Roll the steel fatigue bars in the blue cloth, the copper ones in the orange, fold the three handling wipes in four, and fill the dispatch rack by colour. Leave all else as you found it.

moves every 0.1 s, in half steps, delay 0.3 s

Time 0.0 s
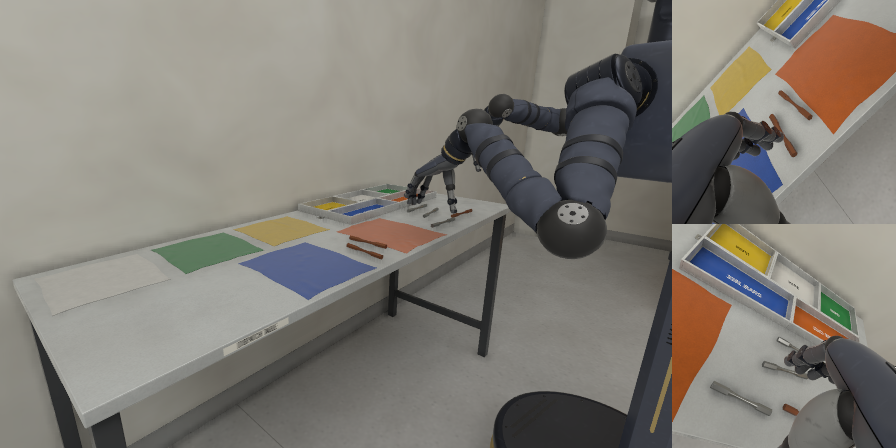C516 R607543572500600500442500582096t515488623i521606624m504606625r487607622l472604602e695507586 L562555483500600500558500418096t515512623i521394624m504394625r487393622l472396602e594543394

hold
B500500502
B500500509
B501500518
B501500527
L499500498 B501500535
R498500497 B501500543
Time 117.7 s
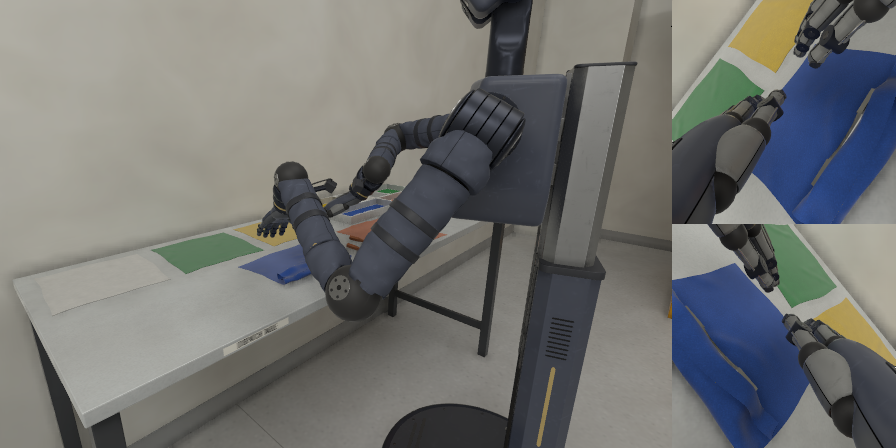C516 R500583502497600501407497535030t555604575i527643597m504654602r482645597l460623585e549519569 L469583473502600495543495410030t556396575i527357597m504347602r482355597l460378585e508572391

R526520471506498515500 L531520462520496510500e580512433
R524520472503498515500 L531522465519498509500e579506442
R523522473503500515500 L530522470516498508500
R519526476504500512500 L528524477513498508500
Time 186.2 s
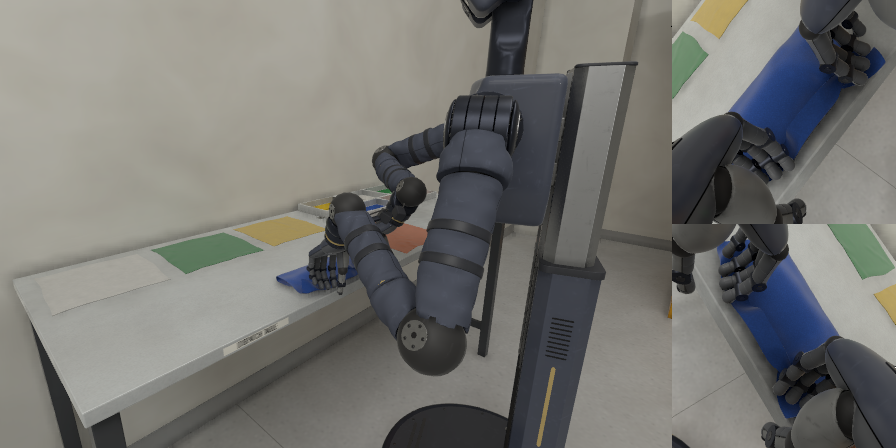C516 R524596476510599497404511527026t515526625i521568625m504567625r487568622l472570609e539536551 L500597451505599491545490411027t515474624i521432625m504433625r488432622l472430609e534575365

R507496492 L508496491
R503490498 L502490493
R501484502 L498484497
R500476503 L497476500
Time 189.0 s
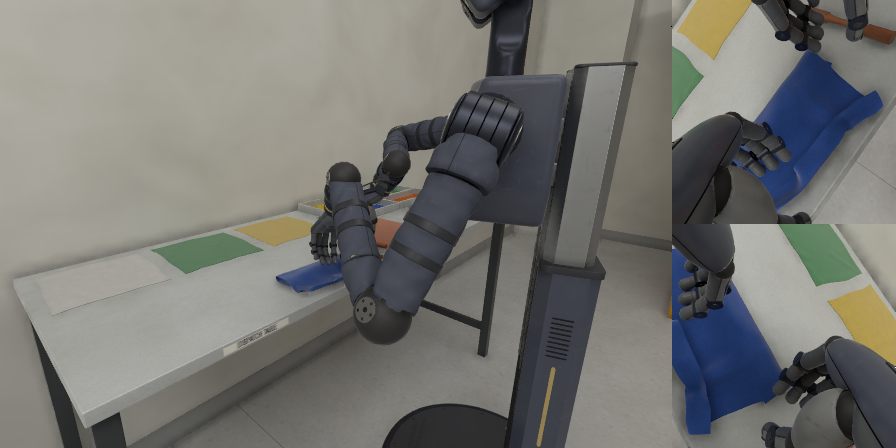C516 R516581499509600497404509527026t515526625i521568625m504567625r487568622l472570609e554520572 L501586463509598481541479411050t515486624i521421625m504421625r488420622l472419609e519577386

R482492546503500508500 L510518513
R485494536502500506500 L508516504
R489498523 L507516500
R496500508 L506516498
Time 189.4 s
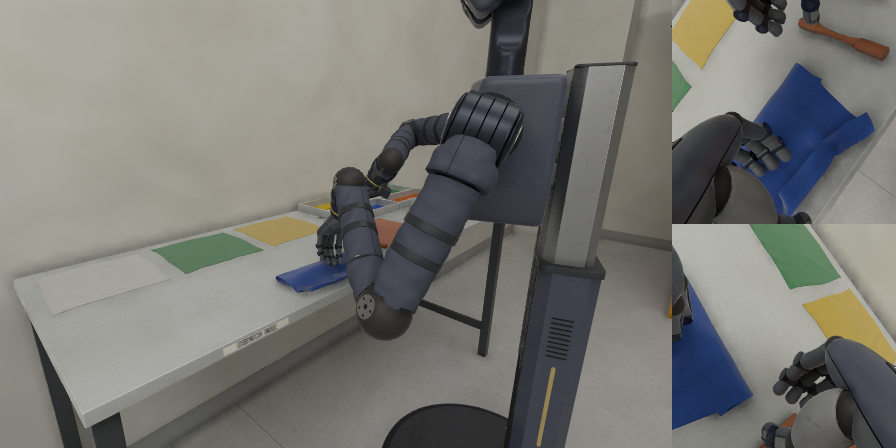C516 R511580511503600499404503528026t515526625i521568625m504567625r487568622l472570609e564516579 L504590470509598481541479411050t515486624i521421625m504421625r488420622l472419609e520579391

L505514496
L503512498
hold
hold
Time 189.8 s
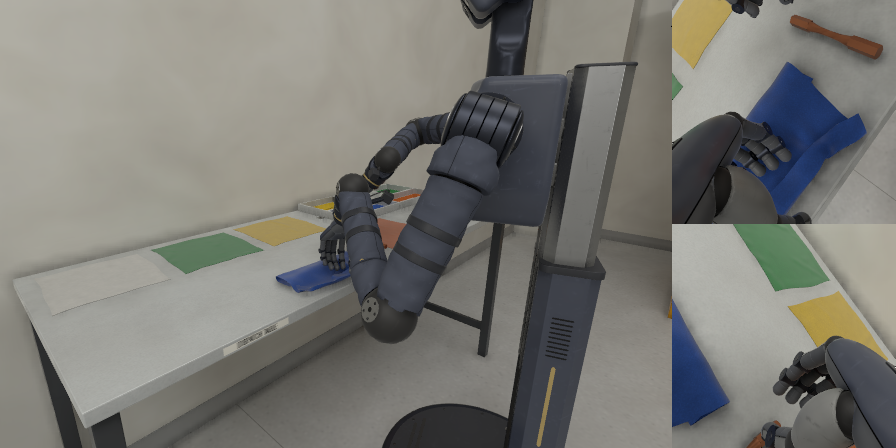C516 R509579517500600500404500528026t515526625i521568625m504567625r487568622l472570609e569515582 L506593471509598481541479411050t515486624i521421625m504421625r488420622l472419609e522580390

hold
L505500496
L507502492500502500500
L507502490
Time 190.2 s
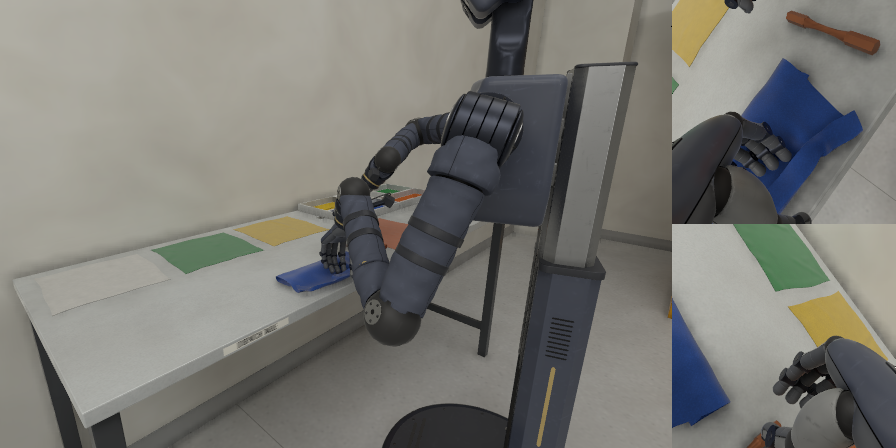C516 R509579517500600500404500528026t515526625i521568625m504567625r487568622l472570609e569515581 L506595471509598481541479411050t515486624i521421625m504421625r488420622l472419609e523580389

L509500488500504500500
L509500488500504500500
L508502487500504500500
L508502484500506500500
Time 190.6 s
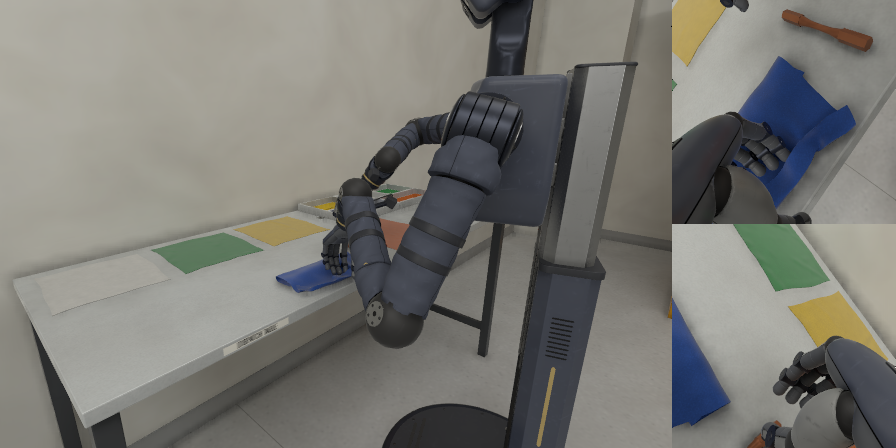C516 R509579517500600500404500528026t515526625i521568625m504567625r487568622l472570609e569515581 L507595469508598481540479411050t515486624i521421625m504421625r488420622l472419609e524580387

L507500482500508500500
L504498482500512500500
L502500479500514500500
L502500476500516500500
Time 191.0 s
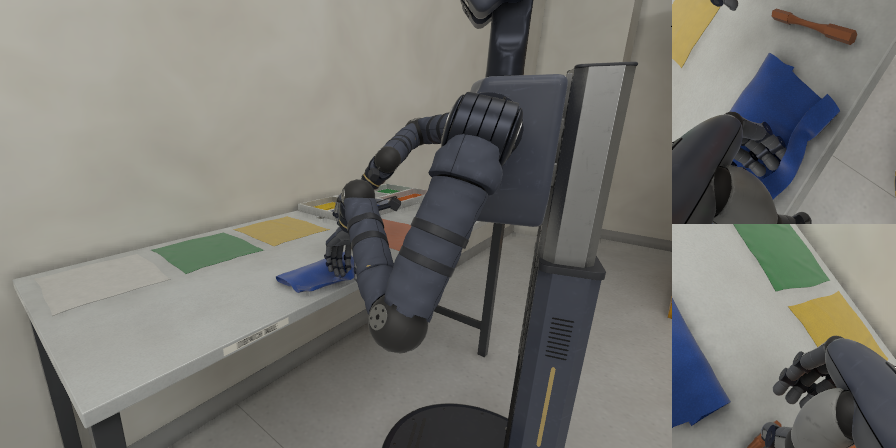C516 R509579517500600500404500528026t515526625i521568625m504567625r487568622l472570609e569515581 L509595466508598481536479409050t515486624i521421625m504421625r488420622l472419609e525580384

L502500476500516500500
L500500480500512500500
L501500484500510500500
hold
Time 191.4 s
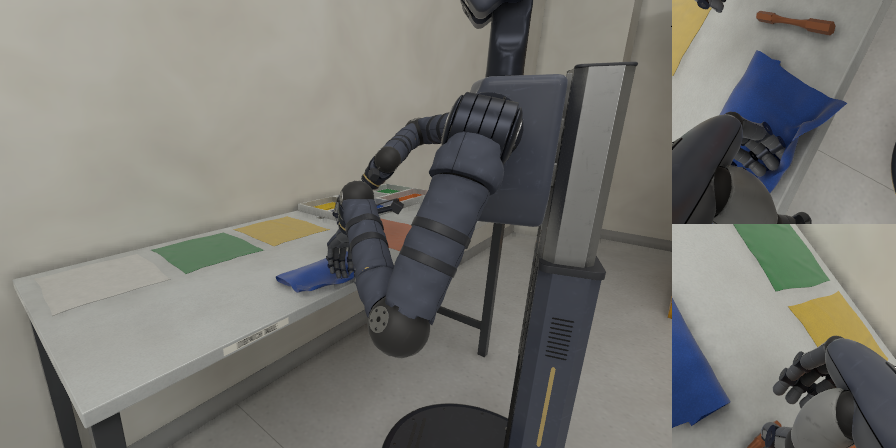C516 R509579517500600500404500528026t515526625i521568625m504567625r487568622l472570609e569515581 L510595461505598480526479406050t515486624i521421625m504421625r488420622l472419609e524578378

hold
L500500500
hold
hold
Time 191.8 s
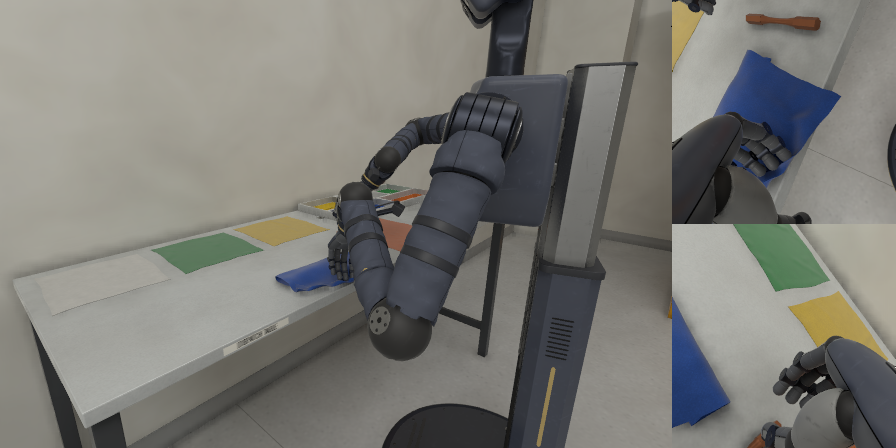C516 R509579517500600500404500528026t515526625i521568625m504567625r487568622l472570609e569515581 L510595458504598480521480404051t515486624i521421625m504421625r488420622l472419609e524576374

hold
L499500498
hold
hold
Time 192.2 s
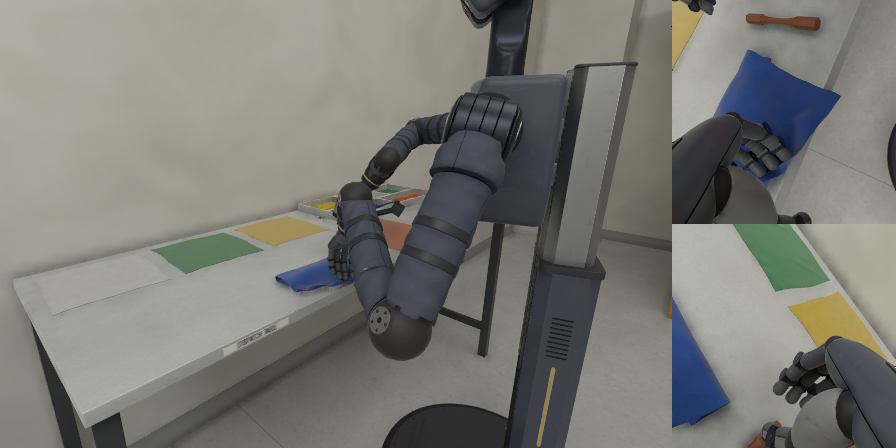C516 R509579517500600500404500528026t515526625i521568625m504567625r487568622l472570609e569515581 L510595458504598480521480404051t515486624i521421625m504421625r488420622l472419609e524576374

hold
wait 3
L496500495500506500500
L492500489500510500500
L488500484500512500500
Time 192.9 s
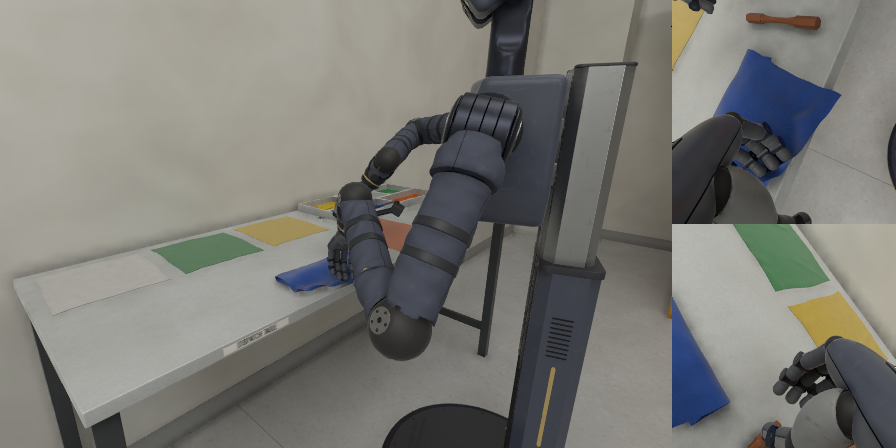C516 R509579517500600500404500528026t515526625i521568625m504567625r487568622l472570609e569515581 L510595458504598480521479404051t515486624i521421625m504421625r488420622l472419609e524576374

L487498482500512500500
L485498483500512500500
L485500483500514500500
L484500482500512500500
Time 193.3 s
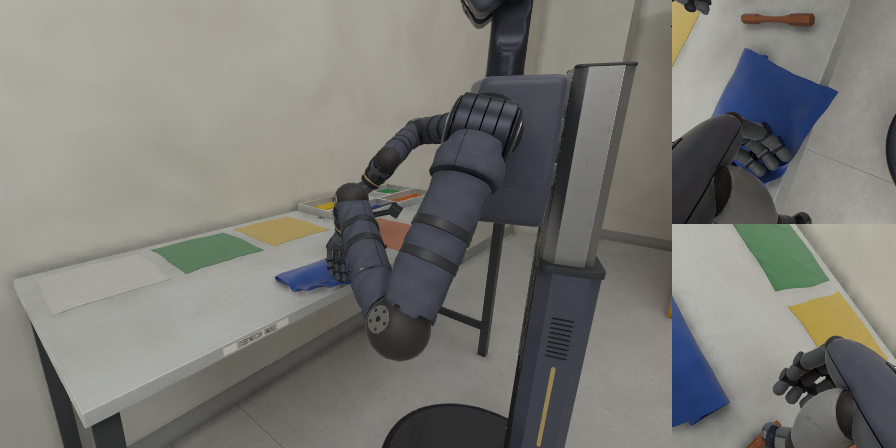C516 R509579517500600500404500528026t515526625i521568625m504567625r487568622l472570609e569515581 L508595456503598480515479403051t515486624i521421625m504421625r488420622l472419609e523574371

L485500483500508500500
L488502484499506498500
L489500486499506498500
L488500487500504500500
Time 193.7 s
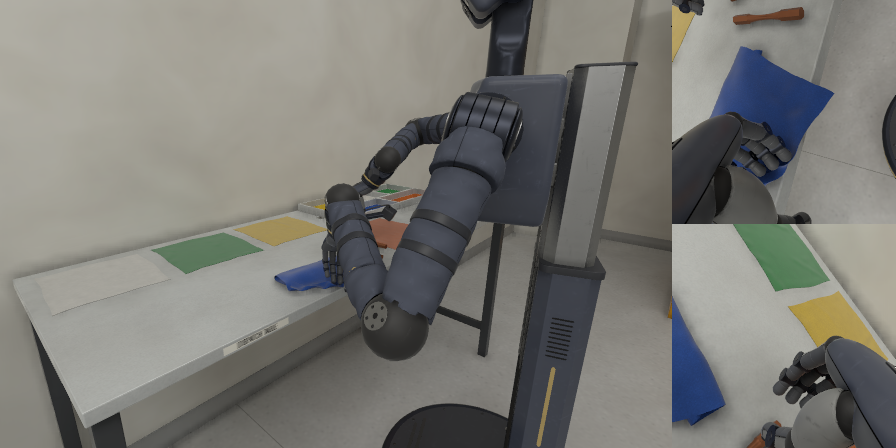C516 R509579517500600500404500528026t515526625i521568625m504567625r487568622l472570609e569515581 L505595453501598480505480402051t515486624i521420625m504420625r488420622l472419609e521571367

L486500488500504500500
L486502488500504500500
L485500486e503496490
L487500485500502500500
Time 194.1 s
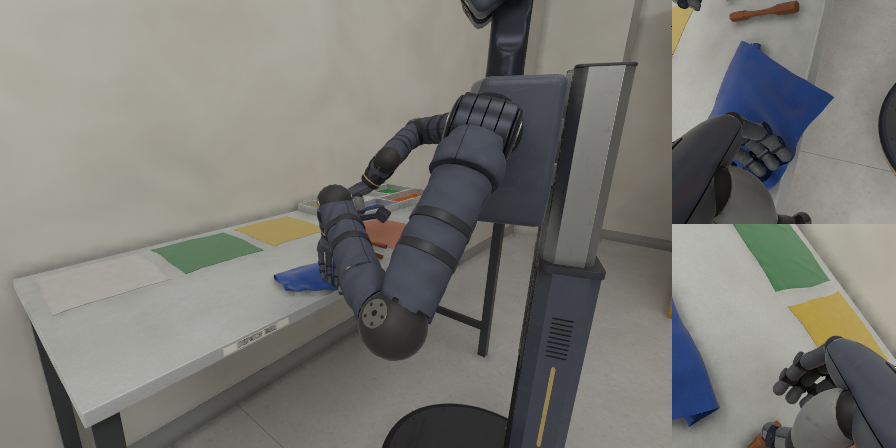C516 R509579517500600500404500528026t515526625i521568625m504567625r487568622l472570609e569515581 L502595449500598479501479402051t515486624i521420625m504420625r488420622l472419609e520568364

L488500487
L486500488500502500500
L484500489
L483500487
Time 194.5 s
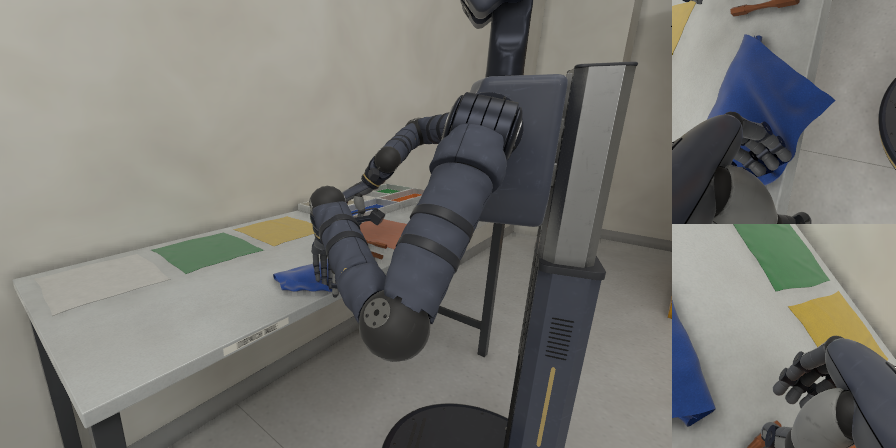C516 R509579517500600500404500528026t515526625i521568625m504567625r487568622l472570609e569515581 L499595447500598479499479402051t515486624i521420625m504420625r488420622l472419609e520567362

L485500486
L486500488
L485500486
L483500487
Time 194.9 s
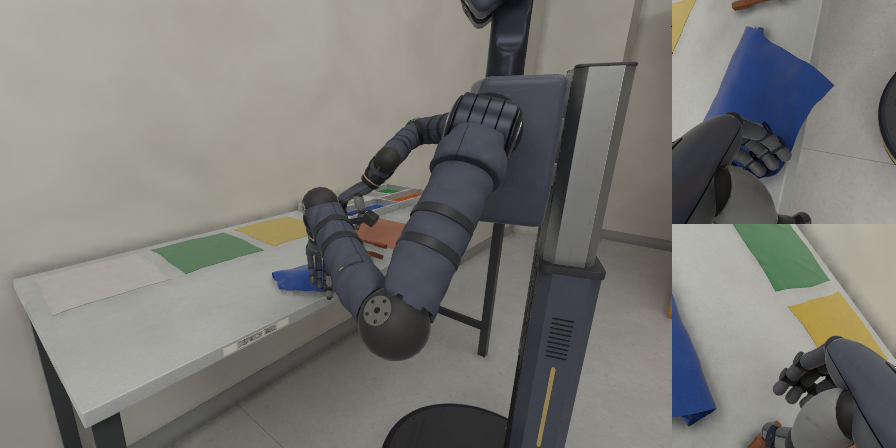C516 R509579517500600500404500528026t515526625i521568625m504567625r487568622l472570609e569515581 L496595444500598479498479402051t515486624i521420625m504420625r488420622l472419609e519565360

L484500489
L484498489
L483498487
L480500487
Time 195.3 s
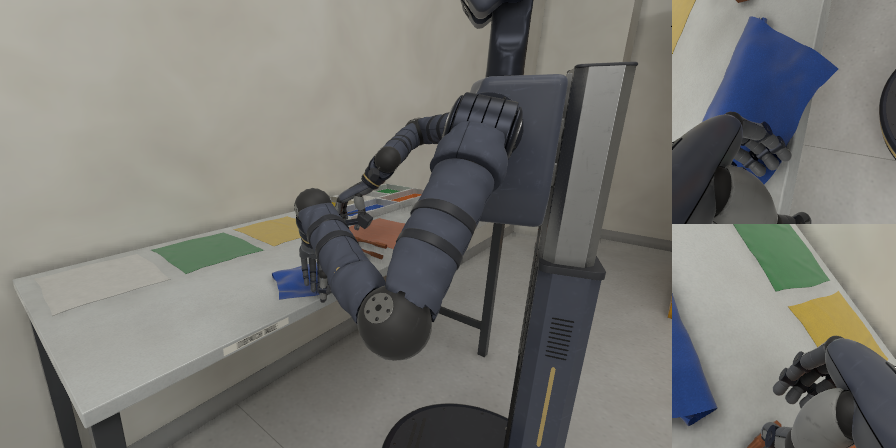C516 R509579517500600500404500528026t515526625i521568625m504567625r487568622l472570609e569515581 L492595441500598479498479402051t515486624i521420625m504420625r488420622l472419609e519563357

L479500485
L478498484500498500500
L474496482500496500500
L475494483500494500500
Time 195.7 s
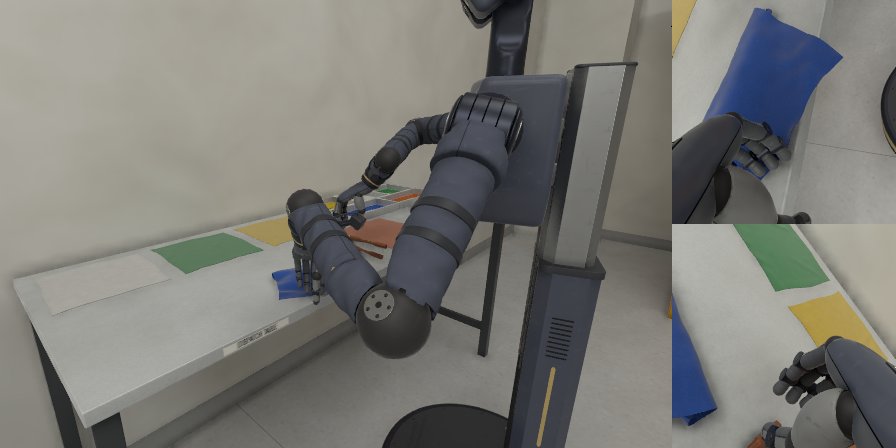C516 R509579517500600500404500528026t515526625i521568625m504567625r487568622l472570609e569515581 L489595438500598479498479402051t515486624i521420625m504420625r488420622l472419609e518562356

L480492490500492500500
L484486502500488500500
L487482510500486500500
L491476514500484500500
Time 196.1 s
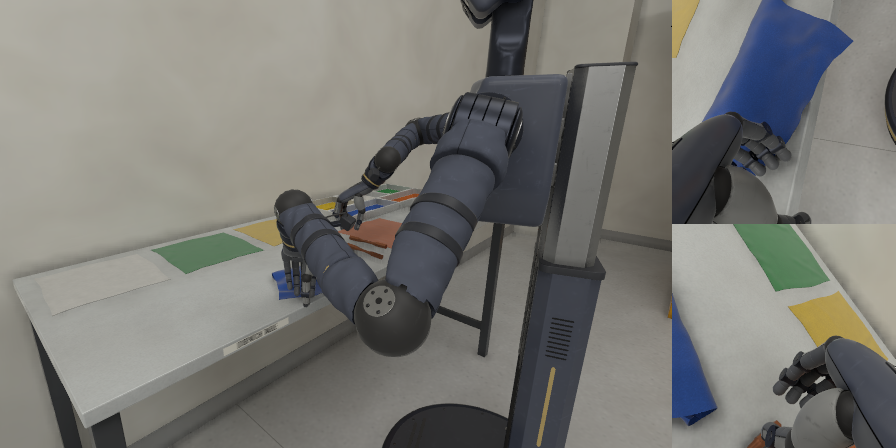C516 R509579517500600500404500528026t515526625i521568625m504567625r487568622l472570609e569515581 L483594435500598479501479402051t515486624i521420625m504420625r488420622l472419609e518559354

L490470517498482501500
L490470517498484501500
L493476515500488500500
L496486508500492500500
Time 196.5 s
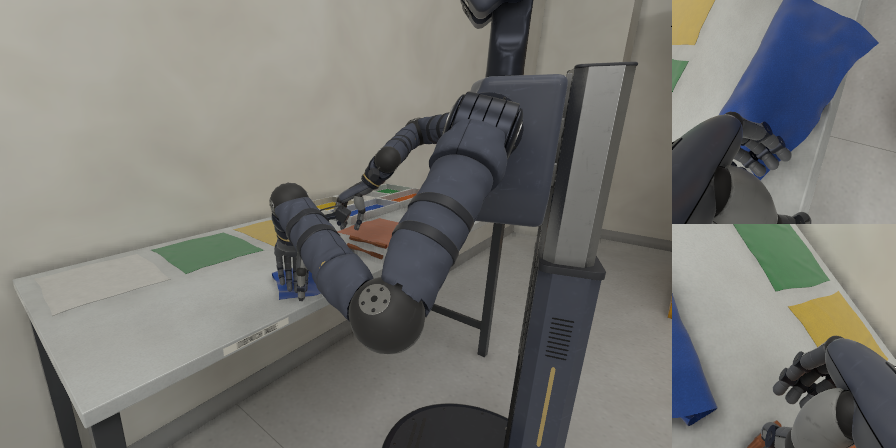C516 R509579517500600500404500528026t515526625i521568625m504567625r487568622l472570609e569515581 L480591436503598480511480403051t515486624i521420625m504420625r488420622l472419609e516560356

hold
hold
hold
R500502483
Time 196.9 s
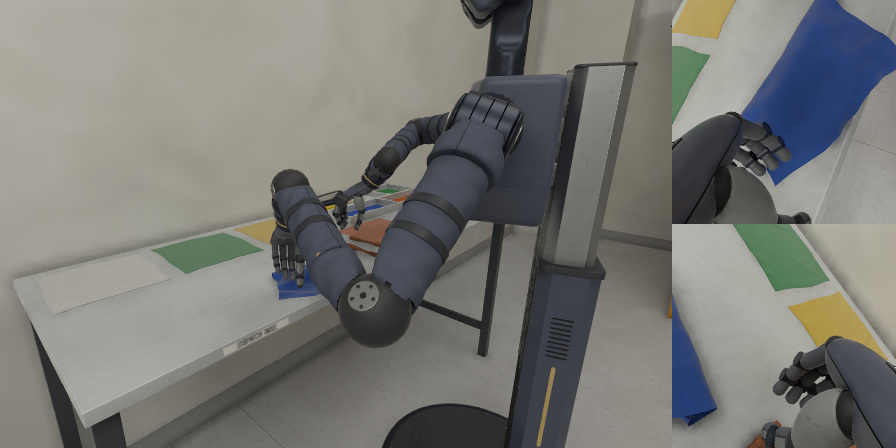C516 R509579517500600500404500528026t515526625i521568625m504567625r487568622l472570609e569515581 L479586439504598480520479404051t515486624i521420625m504420625r488420622l472419609e513560359

R498506464499498496500
R497508452498498494500
R495508446498498494500
R497510442498498491500e444510464
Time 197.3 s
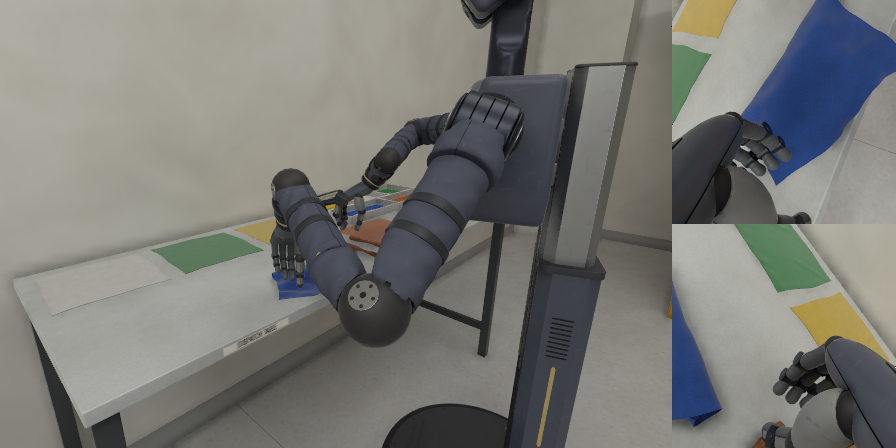C516 R509579514501600499404501528026t515526625i521568625m504567625r487568622l472570609e567515581 L479585439504598479520479404051t515486624i521420625m504420625r488420622l472419609e513560359

R496512441498498491500e442510458
R496512438497498492500e445512456
R498510437498496494500
R498510440498496494500
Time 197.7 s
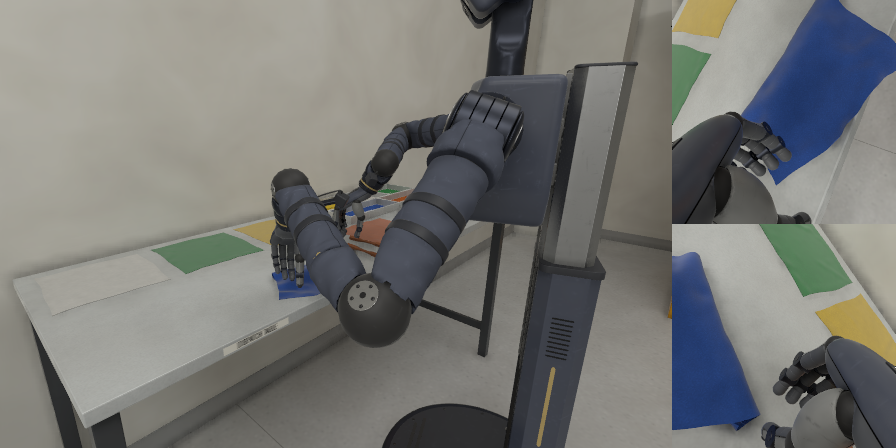C516 R508582502507600498404507526026t515526625i521568625m504567625r487568622l472570609e556518574 L479585439504598479520479404051t515486624i521420625m504420625r488420622l472419609e513560359

R501512444498498494500
R504514452499498496500
R505514459499498498500
R508516464499496498500
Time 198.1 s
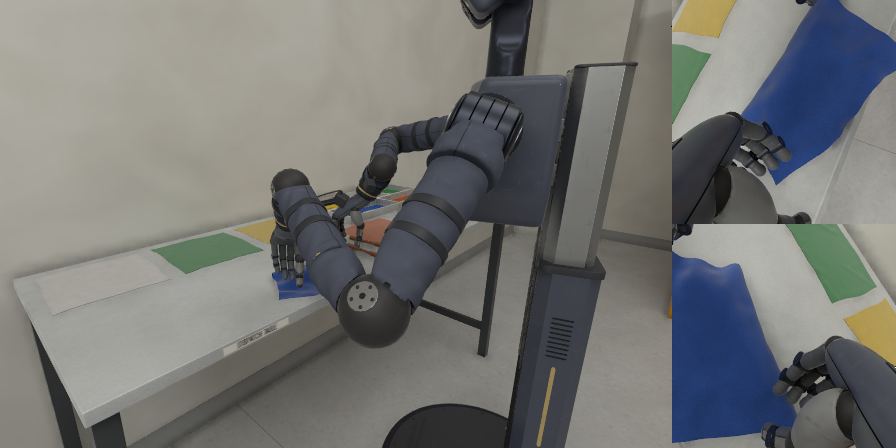C516 R508584489512599497404512524026t515526625i521568625m504567625r487568622l472570609e545521564 L479586439504598479520479404051t515486624i521420625m504420625r488420622l472419609e513560359

R511520467500496500500
R510524470500496500500e485514473
R511526472500496500500e487514475
R511524477
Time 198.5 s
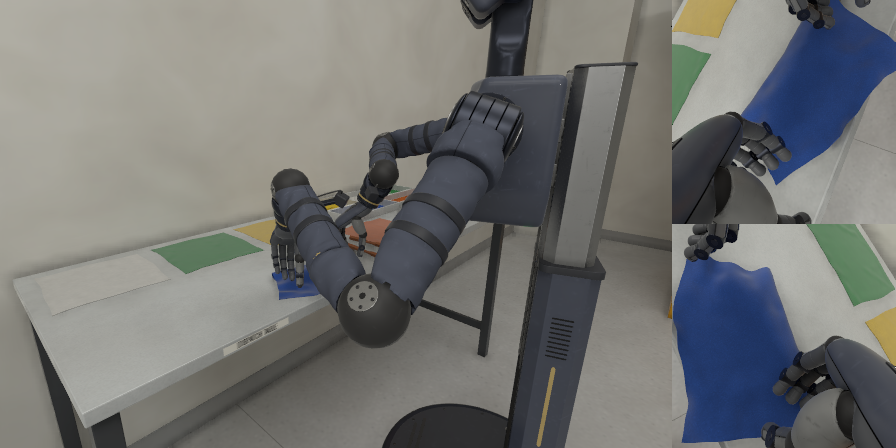C516 R510588480514599497403514522026t515526625i521568625m504567625r487568622l472570609e540526557 L479586439504598479520479404051t515486624i521420625m504420625r488420622l472419609e513560359

R508520484500498500500
R506516491
R505514496
R503512500
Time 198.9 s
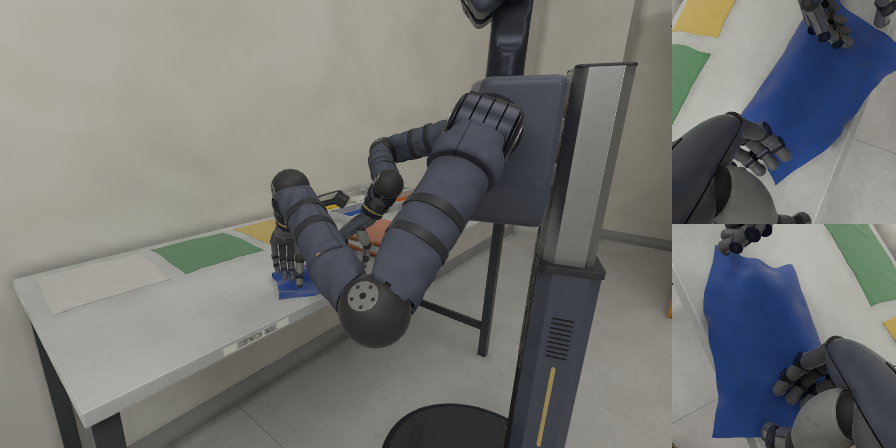C516 R512593475514599497403514520026t515526625i521568625m504567625r487568622l472570609e537529552 L479586439504598479520479404051t515486624i521420625m504420625r488420622l472419609e513560359

R501510502
R503508500
R503506500
R507502502500502500500
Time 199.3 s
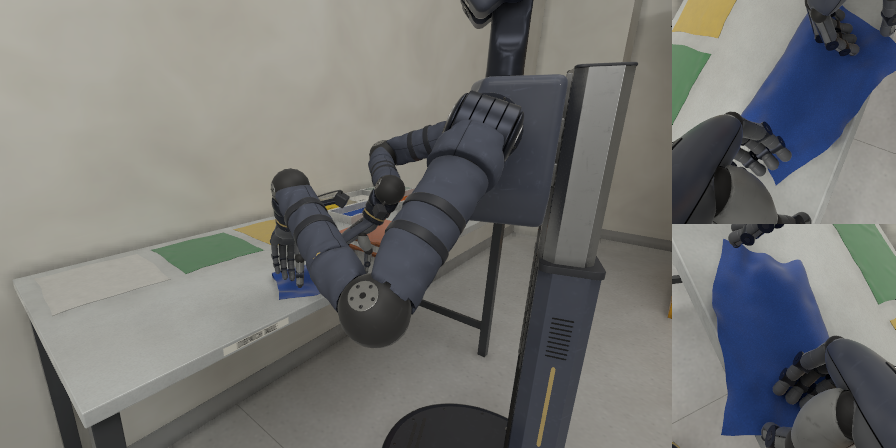C516 R513596474514599497403514519026t515526625i521568625m504567625r487568622l472570609e537531550 L479586439504598479520479404051t515486624i521420625m504420625r488420622l472419609e513560359

R508500504500504500500
R512500506500506500500
R514500509500508500500
R516500511500510500500
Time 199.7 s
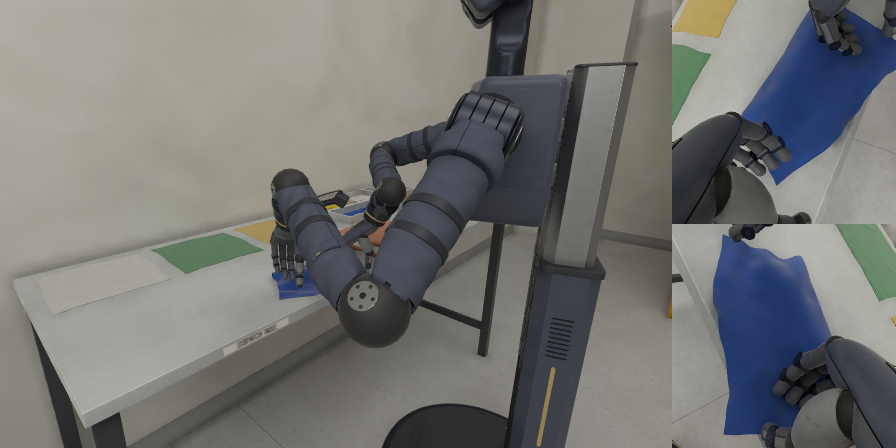C516 R514597474514599497403514520026t515526625i521567625m504567625r487568622l472570609e537532551 L479586439504598479520479404051t515486624i521420625m504420625r488420622l472419609e513560359

R516500511500512500500
R516500511500512500500
R514502512500512500500
R512502513500510500500e504498505
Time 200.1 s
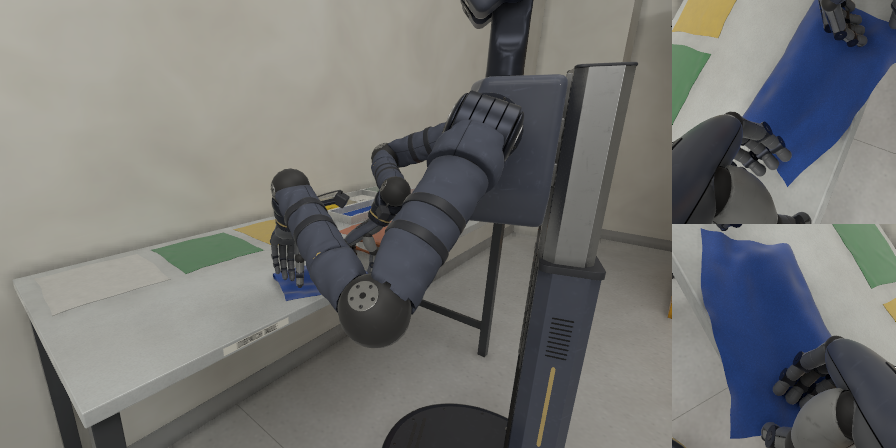C516 R517597476513599496405514526026t515526625i521567625m504567625r487568622l472570609e539534552 L479586439504598479520479404051t515486624i521420625m504420625r488420622l472419609e513560359

R512500513500510500500e504498505
R512500513500510500500
R511500512500510500500
R511500512502510499500
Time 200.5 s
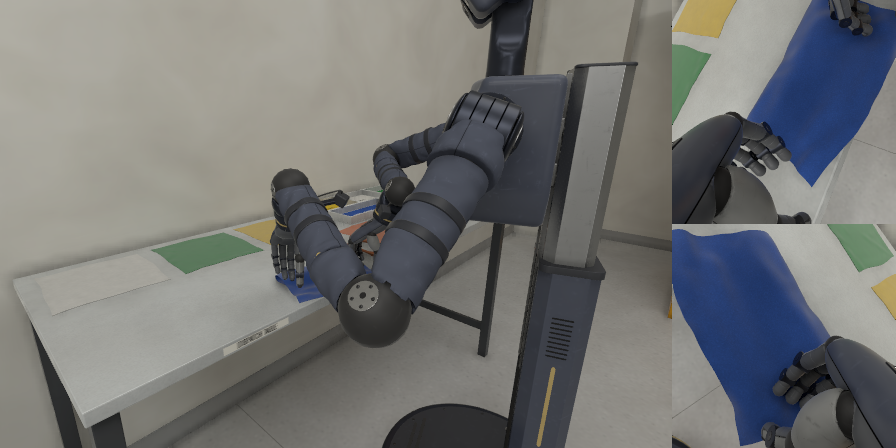C516 R519597479513599495407514534026t515526625i521567625m504567625r487568622l472570609e540535553 L479585439504598479520479404051t515486624i521420625m504420625r488420622l472419609e513560359

R511500512502510499500
R510500510500508500500
R509500508500508500500
hold
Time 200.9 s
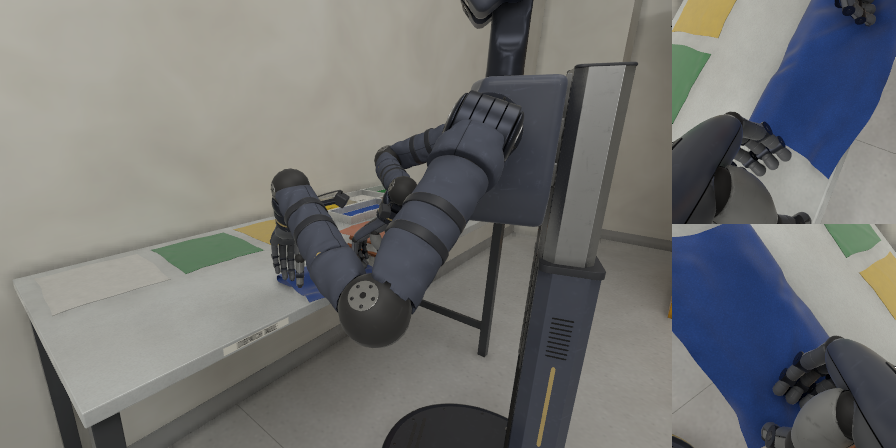C516 R522597481513599494410514541026t515526625i521567625m504567625r487568622l472570609e541536554 L479586439504598479520479404051t515486624i521420625m504420625r488420622l472419609e513560359

hold
hold
hold
R499490498502496506500 L508502504506496501500
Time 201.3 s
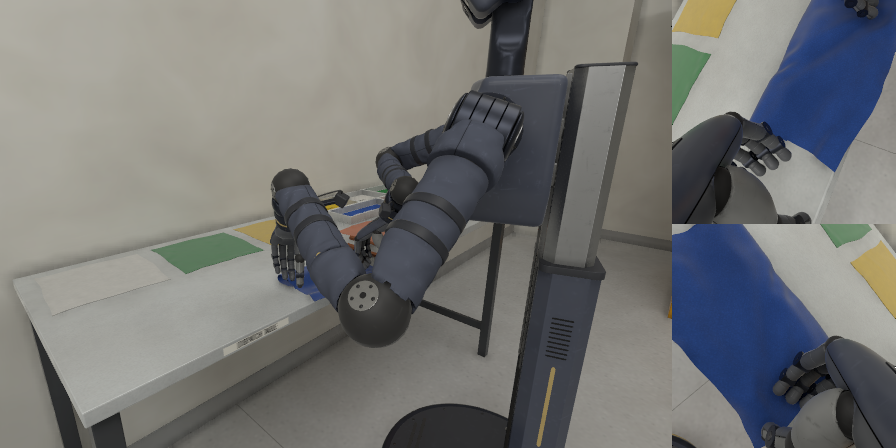C516 R523597483512599494412514545026t515526625i521567625m504567625r487568622l472570609e542537555 L479586439504598479520479404051t515486624i521420625m504420625r488420622l472419609e513560359

R496480498505492514500i500500501 L514504509511492504500
R496476495507490517500 L520504513514490505500
R494476495507490517500i500499500 L522506513516488505500
R492482493506492515500i500500499 L523508515519486506500e548520487
R492488496507494512500 L523508518519486506500
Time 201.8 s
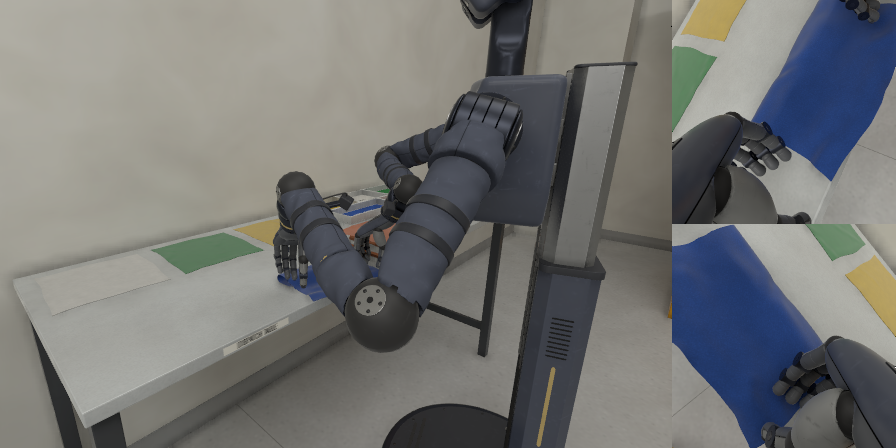C516 R522594482506600497410507542026t515526625i521568626m504567625r487568622l472570609e541536554 L481586441503599485524484404051t515486624i521420625m504420625r488420622l472419609e515561358

R492490496504492509500 L525508517519486506500
R492490496503492508500 L523506515518486507500
R494492495503494508500e490488493 L521506515516488505500
R495496496503496508500 L517506513512490503500
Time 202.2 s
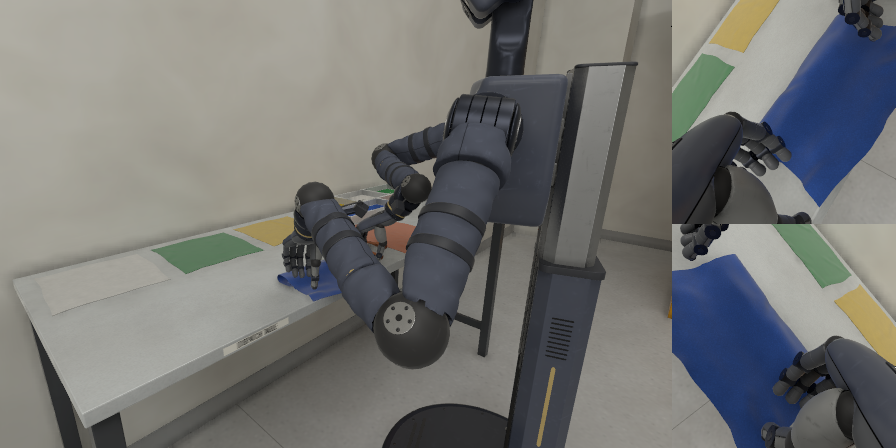C516 R520590482496600502407495537026t515526625i521567625m504567625r487568622l472570609e539534551 L485588445500600499534499406051t515486624i521420625m504420625r488420622l472419609e524565355

R496498498 L509504506507496502500
hold
L500500500500500500500
hold
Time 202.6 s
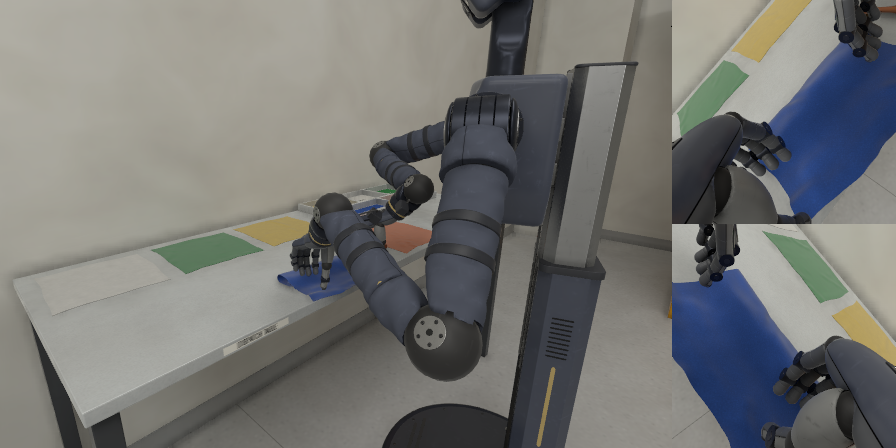C516 R519589481490599504406490533026t515526625i521568625m504567625r487568622l472570609e537532550 L490589448496600509542510410051t515486624i521420625m504420625r488420622l472419609e534568354

hold
Lt516494501i501489500m500496501r500499500
Lt542471493i502471495m500477502r499488500l499496500
Lt553449477i504453485m500454496r498466497l496487497
Lt537433460i505450474m501439482r496450486l491471487
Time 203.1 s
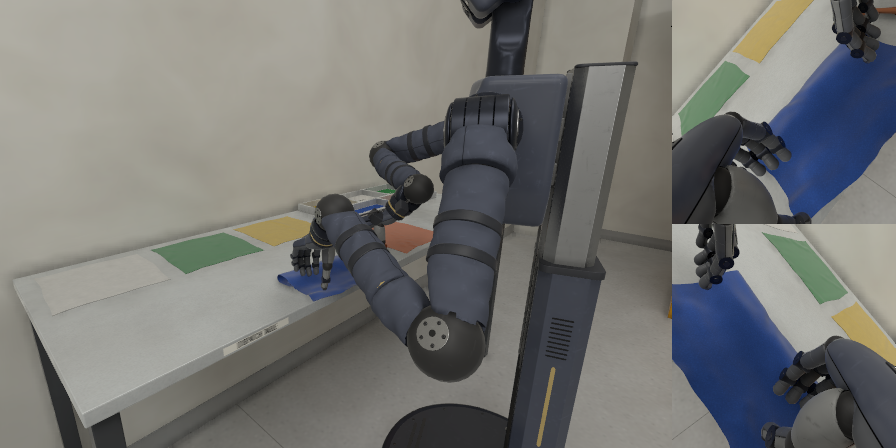C516 R519589481490599504406490533026t515526625i521568625m504567625r487568622l472570609e537532550 L490589448496599509542510410051t515486624i521420625m504420625r488420622l472419609e535568354

Lt504436455m501451476r496451478l490466479
Lt484455468r497469480l493476483
Lt489480485i500494494m500490490r499487490
Lt493493495i500497497m500496496r499495494l499495495
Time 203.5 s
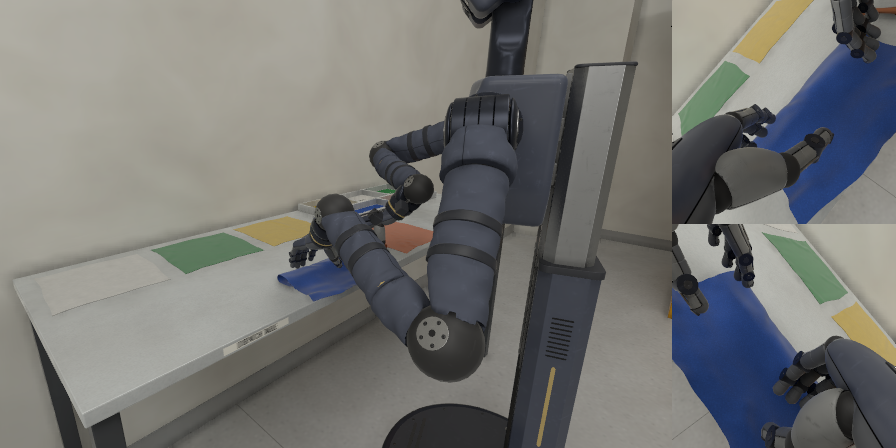C516 R519589481490599504406490533026t515526625i521568625m504567625r487568622l472570609e537532550 L489589448496599509542510410048t573428597i526367607m504364617r485378615l466398602e535568354

Lt496499501l499496496
Rt515507499i501512501m500505502r500501500 Lt496499501
Rt539524491i502536498m500524505r499512502l499505500 Lr500499499
Rt550543476i504559485m500556498r497542499l495515499
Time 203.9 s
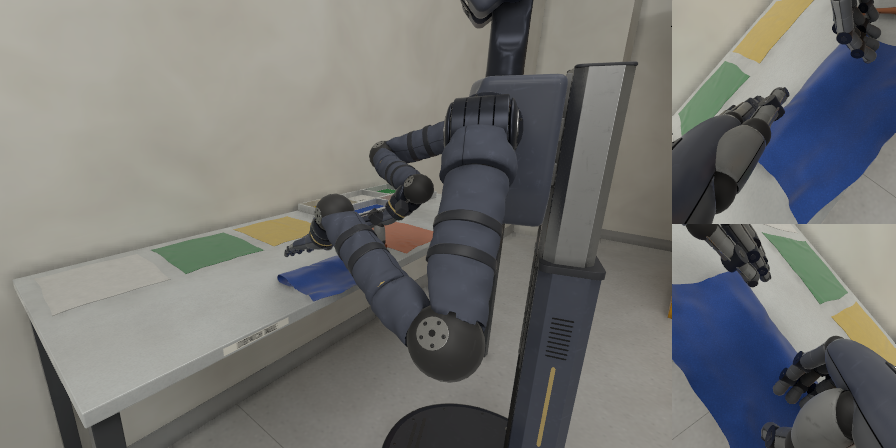C516 R519589481490599504406490533026t515526625i521568625m504567625r487568622l472570609e537532550 L489589448496599509542510410030t559397573i527357597m504347602r483356599l461379587e535568354

Rt536556462i504557475m501568484r497557490l490536489
Rt503557457i503537477m501557474r496561474l490544480
Rt486539470i502518485m501531479r498538476l493535478
Rt488518486i501508493m500514488
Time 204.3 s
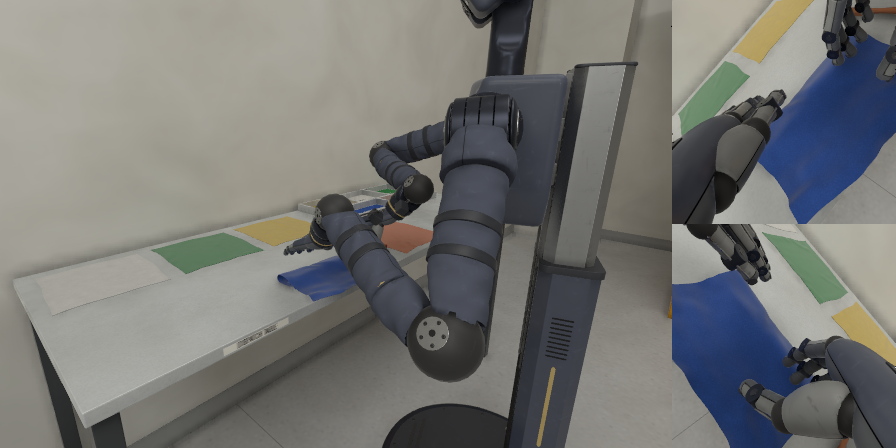C516 R519589481490599504406490533040t562555611i524614619m503607629r485595624l469580609e537532550 L490589448496599509542510410030t556396575i527357597m504346602r482355597l460377585e535568354

Rt494506494i501504496m500506494r500505494l499507493
R500502500t498502498r500502498 L501502502501500502500
R499508498502500506500t498501500i500501499 L504510502505498504500
R501516494504500512500 L508518504511496504500
